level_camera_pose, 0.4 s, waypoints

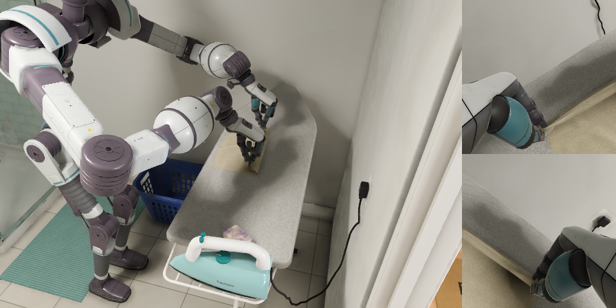R 77 817 1106, 1 100 0, 99 -1 -16, 0, tips 22 49 154, 26 67 156, 9 55 78. L 138 818 1348, 1 100 -1, -97 1 25, 0, tips 17 -50 153, 28 -64 155, 9 -56 79. Camera 1755, 1 59 81, 100 -1 0
R519704526501600500599499484000t500500500i500500500m500500500 L535705587501600499403501525000t500500500i500500500m500500500

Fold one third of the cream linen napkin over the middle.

R513712528500600500599500484000t501518494i503479492 L528712589500600499403501525000t506482494i500517494
